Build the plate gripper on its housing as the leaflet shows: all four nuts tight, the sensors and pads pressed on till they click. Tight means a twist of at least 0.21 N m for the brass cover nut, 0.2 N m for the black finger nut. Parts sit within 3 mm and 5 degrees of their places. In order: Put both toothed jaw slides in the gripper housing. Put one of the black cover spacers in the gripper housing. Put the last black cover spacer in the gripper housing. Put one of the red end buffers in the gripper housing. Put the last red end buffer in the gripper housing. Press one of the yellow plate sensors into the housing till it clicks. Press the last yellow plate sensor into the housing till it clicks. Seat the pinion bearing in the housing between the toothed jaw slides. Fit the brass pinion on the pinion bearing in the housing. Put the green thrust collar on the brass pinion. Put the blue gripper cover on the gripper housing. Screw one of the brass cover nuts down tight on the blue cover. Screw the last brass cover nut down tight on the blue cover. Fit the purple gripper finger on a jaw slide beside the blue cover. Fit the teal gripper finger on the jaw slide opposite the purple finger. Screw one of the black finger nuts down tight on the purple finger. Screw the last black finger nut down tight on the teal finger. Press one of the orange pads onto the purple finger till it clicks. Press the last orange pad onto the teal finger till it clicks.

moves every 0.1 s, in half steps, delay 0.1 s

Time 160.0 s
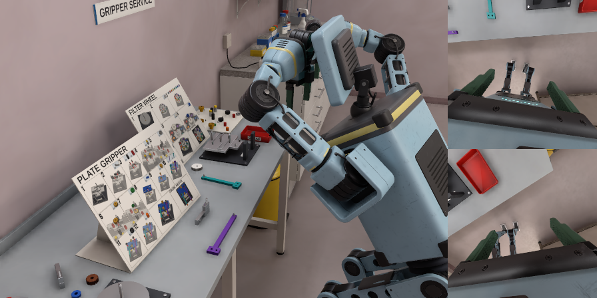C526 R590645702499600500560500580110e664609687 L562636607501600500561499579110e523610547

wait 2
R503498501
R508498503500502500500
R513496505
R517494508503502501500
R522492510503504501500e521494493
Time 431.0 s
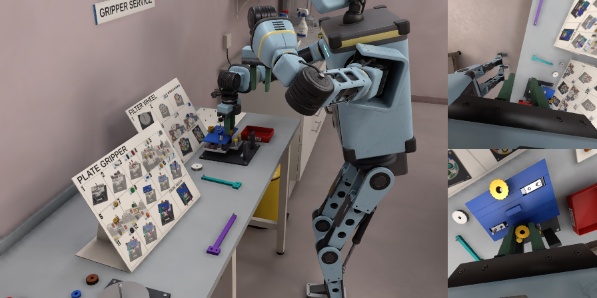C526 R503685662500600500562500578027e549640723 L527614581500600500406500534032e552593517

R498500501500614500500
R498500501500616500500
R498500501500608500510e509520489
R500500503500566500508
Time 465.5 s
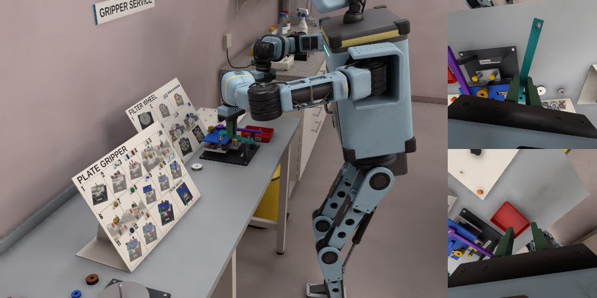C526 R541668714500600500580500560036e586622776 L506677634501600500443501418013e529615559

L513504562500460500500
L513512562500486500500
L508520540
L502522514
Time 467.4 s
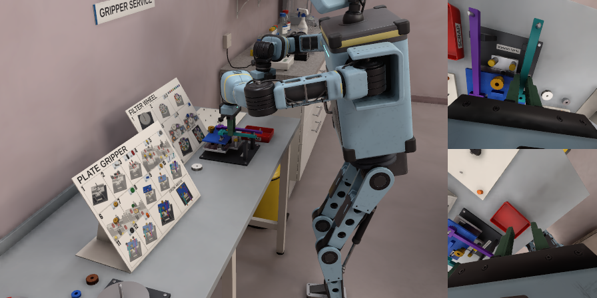C526 R541668714500600500580500560036e586622776 L506682648501600500465500406013e527618575

L497510500
L500510500
L500510500
L500510500
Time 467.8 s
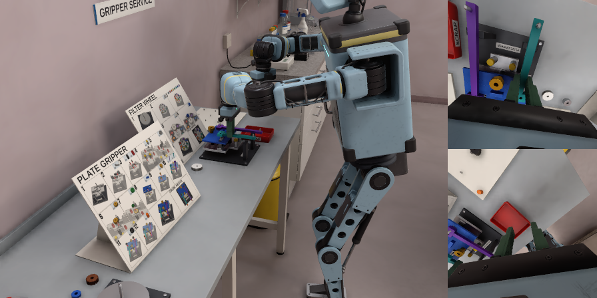C526 R541668714500600500580500560036e586622776 L505684649501600500466500406013e527619576

L500510500
L500512500
L500512500
L500510500
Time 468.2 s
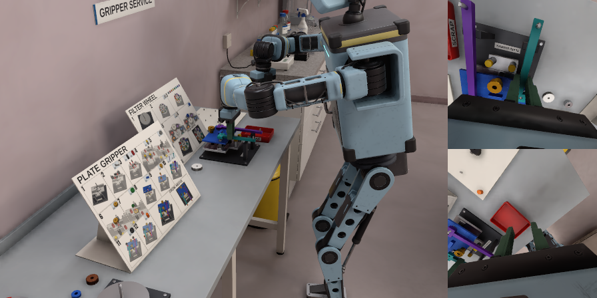C526 R541668714500600500580500560036e586622776 L505687649501600500466500406013e527620576

L500510500
L500510500
L502510499
L500500500500500500500
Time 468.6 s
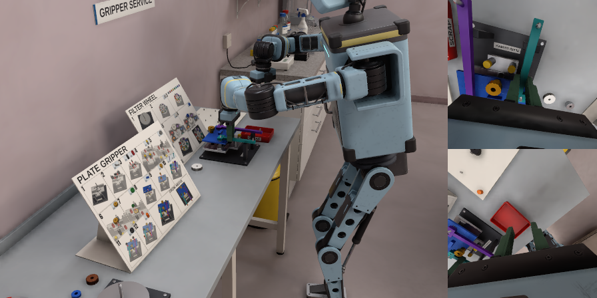C526 R541668714500600500580500560036e586622776 L505688649500600500466500406013e528621576

hold
hold
R500498500
hold
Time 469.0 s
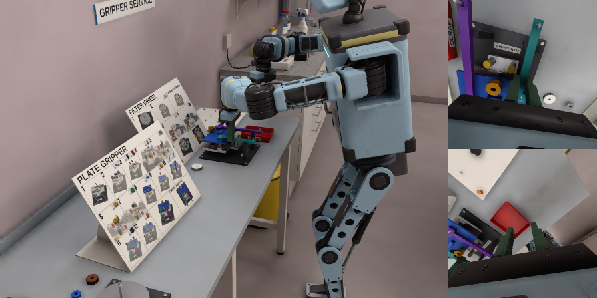C526 R541668714500600500580500560036e586622776 L505688649500600500466500406013e527621576

hold
L500500500500500500510
hold
hold
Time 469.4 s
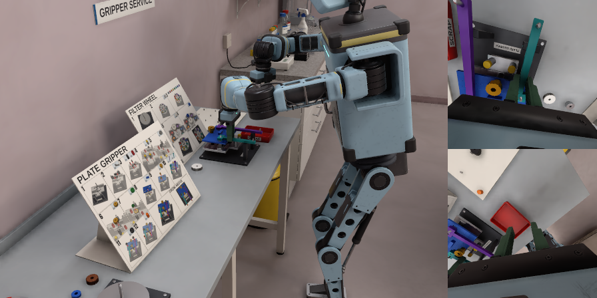C526 R541668714500600500580500560036e586622776 L505688649500600500466500406021e527621576

hold
R498500501500498500500 L502498499
R490504513500488500500 L502486499
R479508528500476500500 L500470500
R466514544500460500500 L500448497
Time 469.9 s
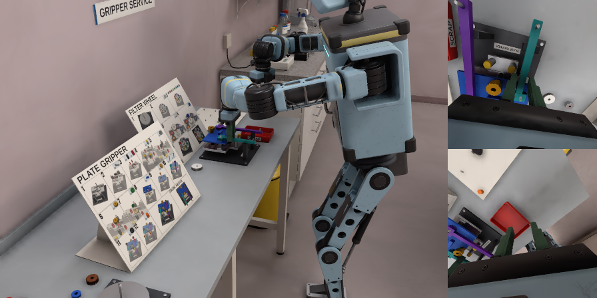C526 R540669715500600500577500563036e587622776 L505687649500600500466500406023e527621575

R460518555500444500500 L504432489
R457518557500432500500 L512436458
R457516557500426500500 L524454425499500498503
R458516556501424502500 L530472405
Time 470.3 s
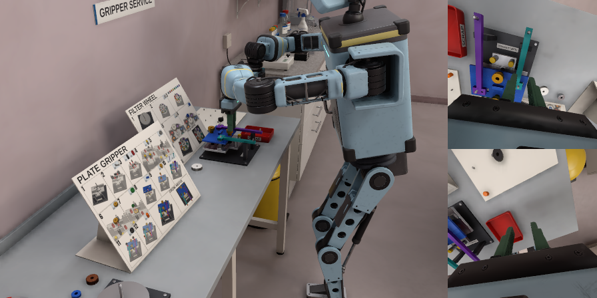C526 R531672727500600500547500588036e589621777 L506674645500600500466500406023e527614570

R461516553501424502500 L533488396
R460516552500424500500 L534496394
R460514552500424500500 L534498394500500497504
R460514552501424502500e489494496 L535498395
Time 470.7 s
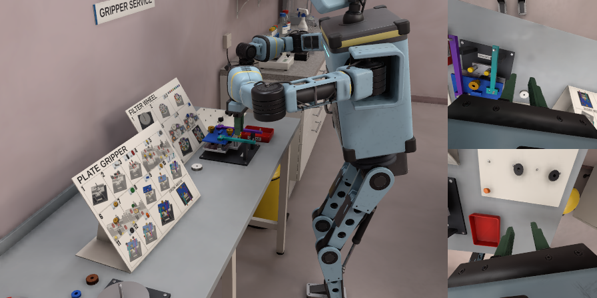C526 R522676739500600499491501600036e589621777 L513670623500600500466500406026e531612548

R458516553501424502500e486494496 L536496394
R457516557501424502500e482498491 L535496392
R455520558501424502500 L533496396500500500503
R452528561501428502500 L529496410
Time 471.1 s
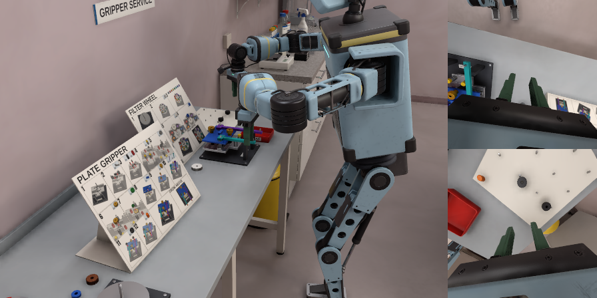C526 R513679751500600500438500579036e586620776 L521669599500600500466500406030e544611525

R455546561500434500500 L525500424
R466556547500458500500 L516498447
R482562525 L510498468
R494550508501498502500 L506500485
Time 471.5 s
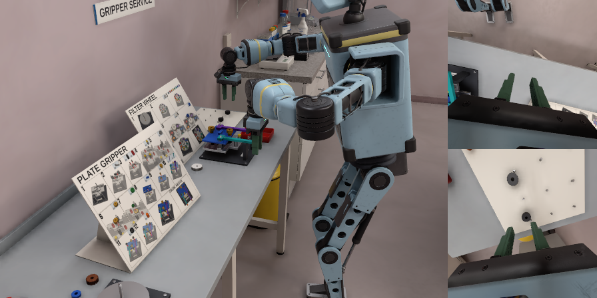C526 R504688763500600500410500543036e580623772 L526668582500600501466500406033e557609512

R498532501
R500514500
hold
hold
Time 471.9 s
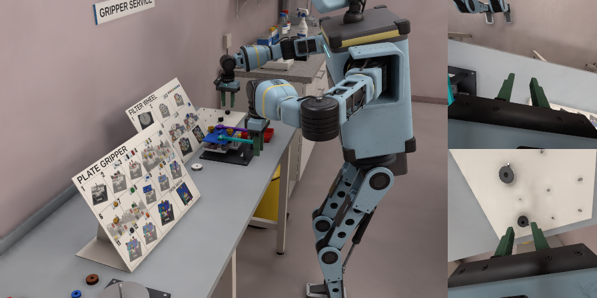C526 R503695764500600500409500543036e579626770 L527668581500600500466500406033e559609510

hold
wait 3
R497512500
R496526498
R496536498
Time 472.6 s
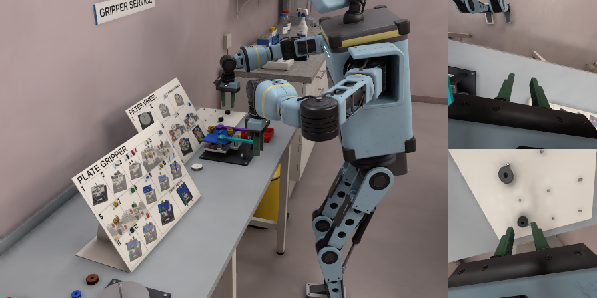C526 R503696764499600500410499543036e578627770 L527668581500600500466500406033e559609511

R497536500
R500528500
R500518497
R500508500
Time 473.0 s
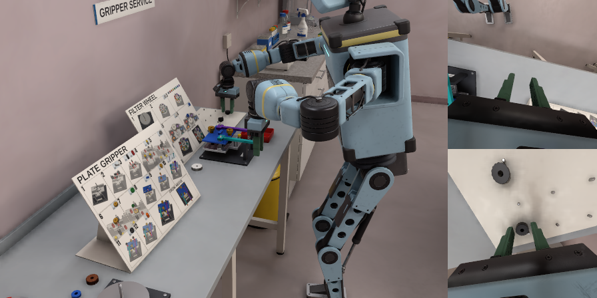C526 R502703764500600500410500543036e577630768 L526668581500600500466500406033e559609511

R500502500500500500465
hold
R500500500
hold
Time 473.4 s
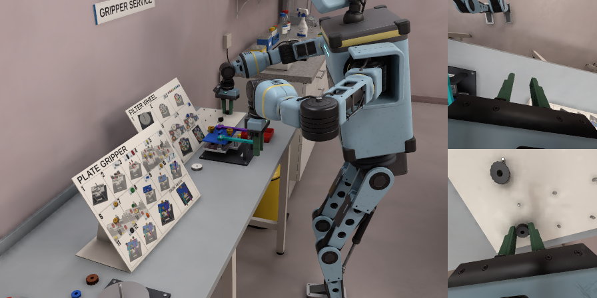C526 R502705764499600500410499543025e577631768 L526668581500600500466500406033e559609511

R500498500
R500484500
R498468501
R498448501e503472513
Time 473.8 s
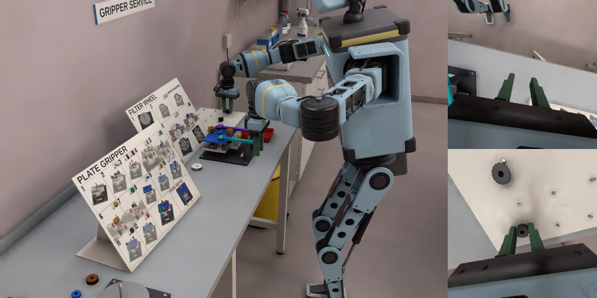C526 R502702764499600500410499543025e577630768 L526668581500600500466500406033e559609511

R499434496500496500500
R499422477500482500500
R497422453499466498500
R495440431500446497500
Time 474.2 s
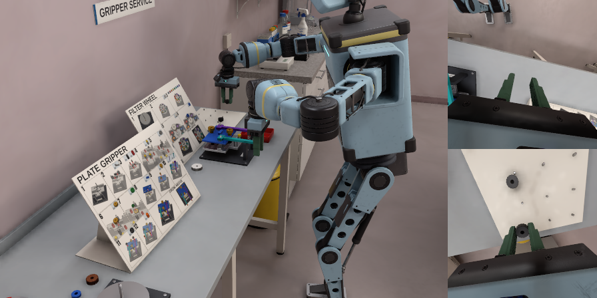C526 R502687760499600500406499534025e578624771 L526668581500600500466500406033e559609511

R493466414499432498500
R494482409500426500500
R495488413500424500500
R494492419500424500500e469496479
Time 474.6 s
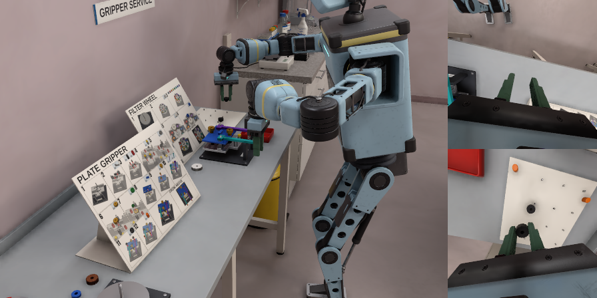C526 R501680742500600500402500482025e574622769 L526668581500600500466500406033e559609511

R494494421499426498500
R494494421499426498500
R496492420498426501500
R496492417498426501500
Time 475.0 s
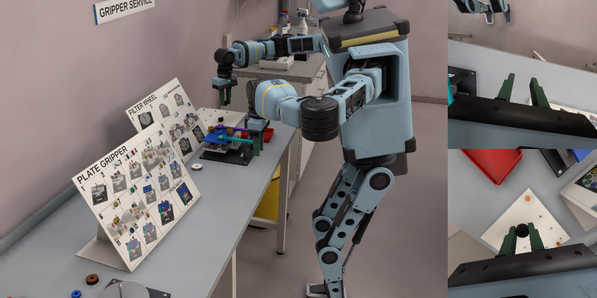C526 R499678724500600500427500431025e567622763 L526668581500600500466500406033e559609510

R493492414500426500500
R494492409500426500500
R494492403500428500500e458494449
R493494399498444501500e455494443
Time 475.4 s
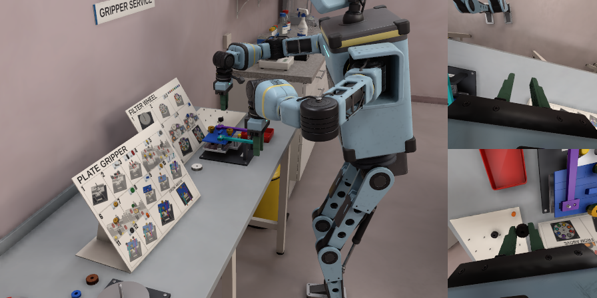C526 R498677705500600500476500403025e559622755 L526668581500600500466500406033e559609511

R492494400498464501500
R497504412500482500500
R495508431
R497516459
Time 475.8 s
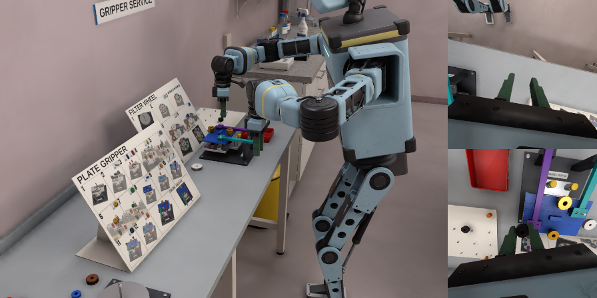C526 R497676684500600500500500400025e550622742 L526668581500600500466500406033e559609511

R500520484
R500514497
hold
hold
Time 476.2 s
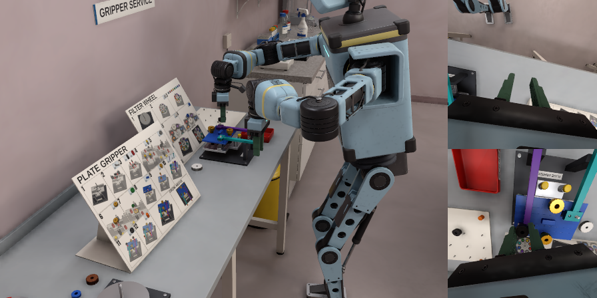C526 R496680681500600500499500400025e548624738 L526668581500600500466500406033e559609511

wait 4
R498500501
R493502501
R490502501
R490502501
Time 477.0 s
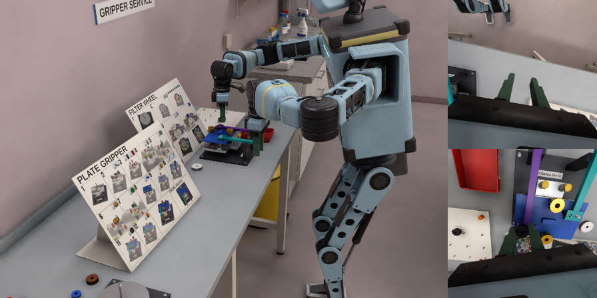C526 R496680681500600500499500400025e548624737 L526668581500600500466500406033e559609510

R490504501
R493506501
R497508500499498498500
R499510498
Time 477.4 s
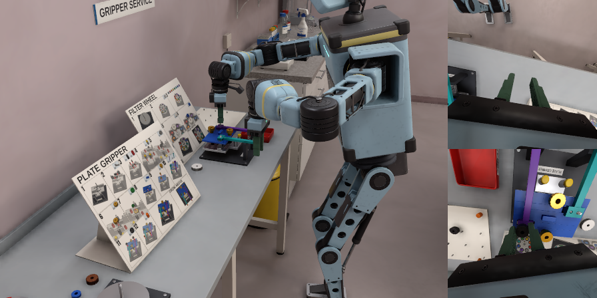C526 R494681681500600500499500400025e548624736 L526668581500600500466500406033e559609510

R500510500500500500500
R500510500
R500510500
R500510500
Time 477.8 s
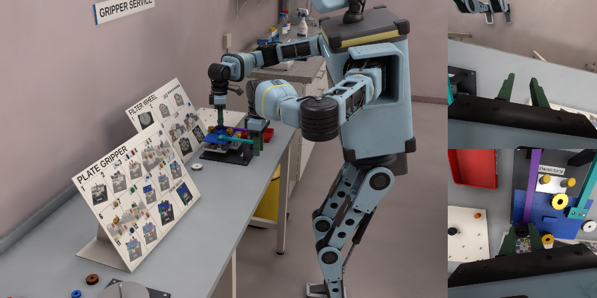C526 R494683681500600500500500400025e548625736 L526668581500600500466500406033e559609510

R500500500
hold
hold
hold
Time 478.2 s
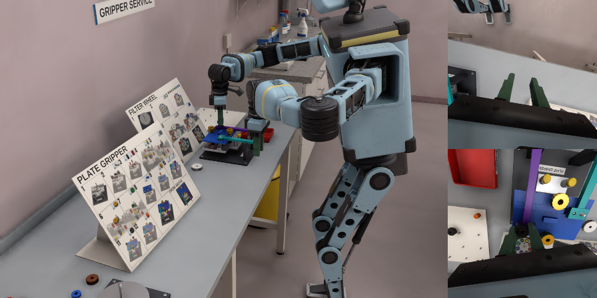C526 R494683681500600500500500400025e548625735 L526668581500600500466500406033e559609510

hold
hold
R500500500500548500500
R500500500500594500500
R500500500500610500500
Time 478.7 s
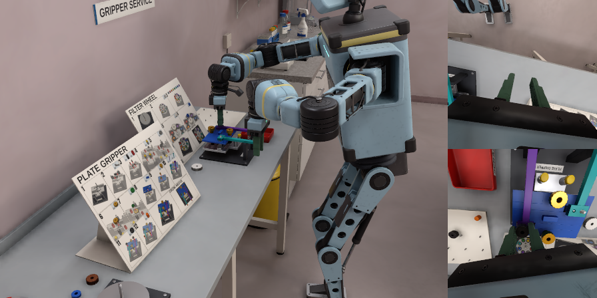C526 R494683681500600500485500401025e548626735 L526668581500600500466500406033e559609510

R500500500500610500500
R498500501500610500500e503508497
R500500500500612500500
R500500500502612499500
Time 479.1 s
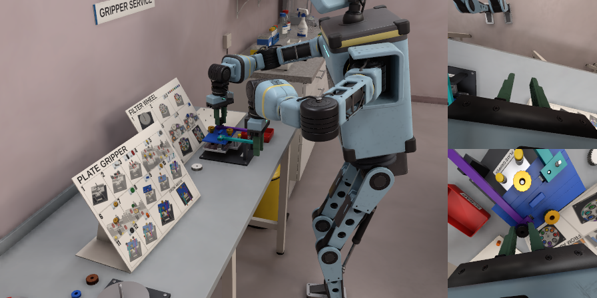C526 R494683681500600500417500445025e549629735 L526668581500600500466500406033e559609510

R500500500499612498500
R500500500500612500500
R500500500502610499500e502512496
R500500500500610500500
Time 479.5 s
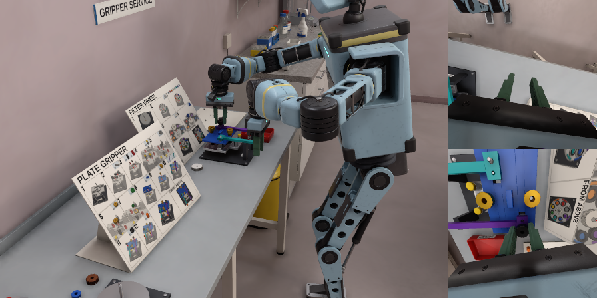C526 R494683681500600500404500527025e550633734 L526668581500600500466500406033e559609511

R500500500500612500500
R500500500500612500500
R499500498499612498500
R500500500499612498500e504514492
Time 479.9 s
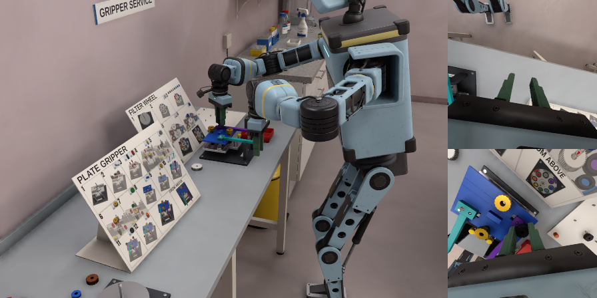C526 R494683681500600500456500590025e551636732 L526668581500600500466500406033e559609510

R500500500500610500500
R502500499500610500500
R502500499500612500500
R499500498499612498500
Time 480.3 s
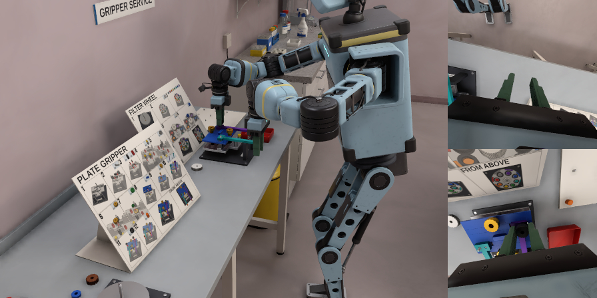C526 R494683681500600500538500592025e552640730 L526668581500600500466500406033e559609510

R500500500499612498500e504518486
R500500500500612500500
R500500500500610500500
R500500500500610500500
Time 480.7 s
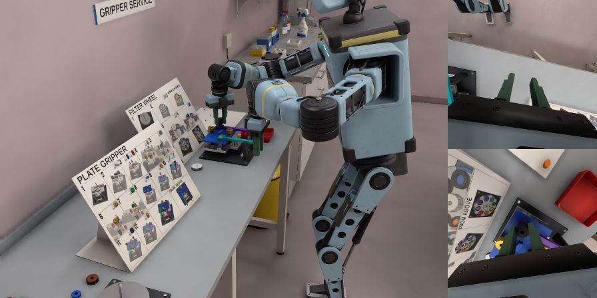C526 R493683681500600500595500532025e553645727 L526668581500600500466500406033e559609511

R500500500502604499510e506518482
R500500500502566499508
hold
hold
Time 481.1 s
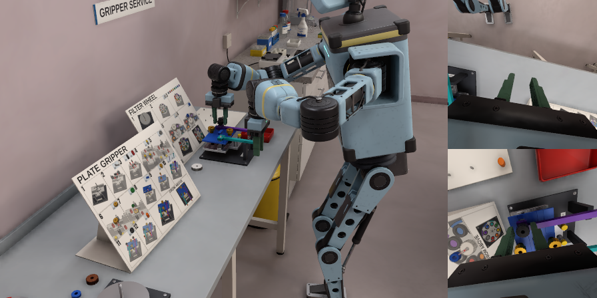C526 R493683681500600500593500463033e554649723 L526668581500600500466500406033e559609511

R500500500500492500500
R500500500498452501500
R500500500498408501500e489468530
R500500500498388501500
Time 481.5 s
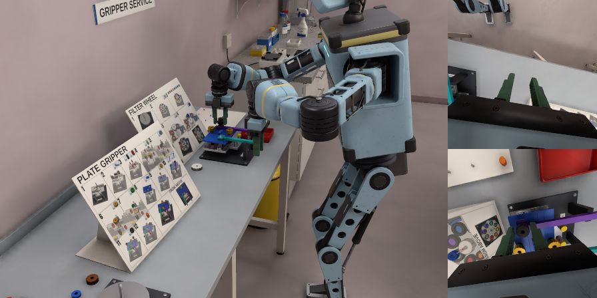C526 R494683681500600500597500477033e554648724 L526668581500600500466500406033e559609511

R500500500500386500500e489466525
R502500499500386500500
R500498500498386501500
R500500500497384500500
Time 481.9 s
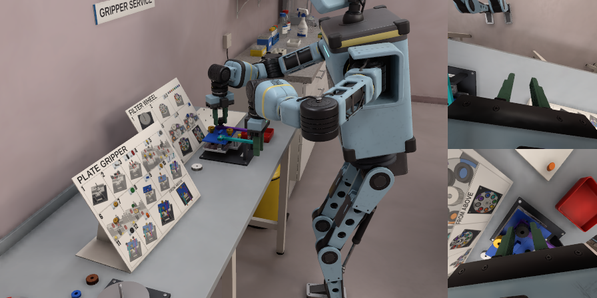C526 R494683681500600500581500559033e552641730 L526668581500600500466500406033e559609510

R500500500500384500500
R500498500500386500500
R499500498500386500500
R500500500498386501500e493476511
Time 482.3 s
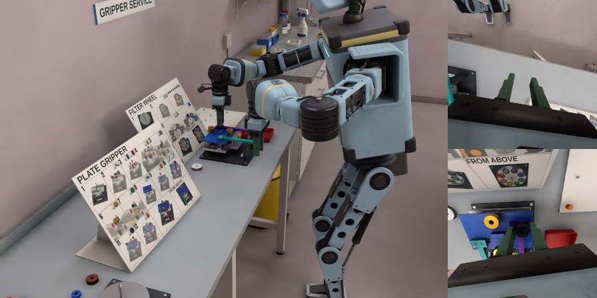C526 R494683681500600500506500600033e551637732 L526668581500600500466500406033e559609510

R500500500500386500500
R498498501500386500500
R502500499498386501500
R500500500498386501500
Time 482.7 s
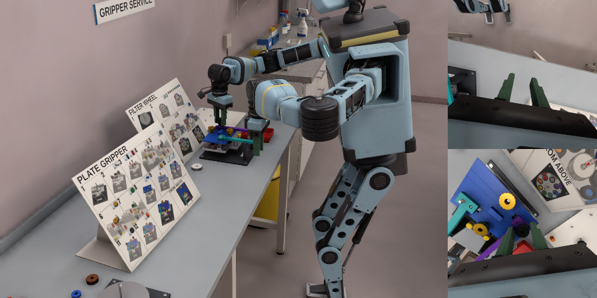C526 R494683681500600500428500569033e549632733 L526668581500600500466500406033e559609510

R500500500500386500500
R500500500500386500500
R500500500500386500500e495480504
R500500500500384500500
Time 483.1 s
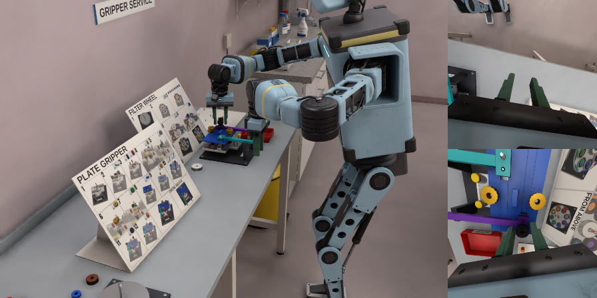C526 R494683681500600500401500489033e549630734 L526668581500600500466500406033e559609510

R498498501498384501500
R500502500498386501500
R500500500498386501500
R500500500500386500500
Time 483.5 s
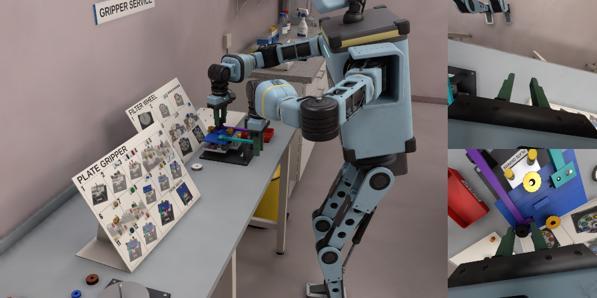C526 R493683681500600500445500417033e548626735 L526668581500600500466500406033e559609511

R500500500500386500500e496482501
R500500500500386500500
R500498500498394501500
R500500500498434501500
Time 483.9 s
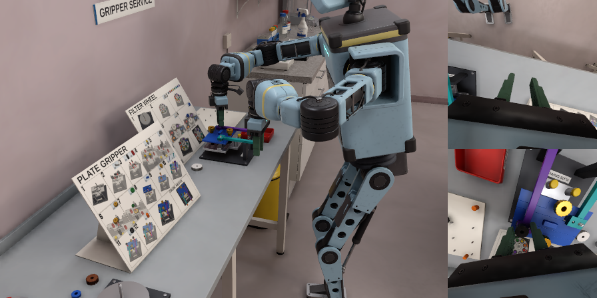C526 R493683681500600500528500404033e547623735 L526668581500600500466500406033e559609510

R500500500500476500500
hold
hold
R500500500500502500467
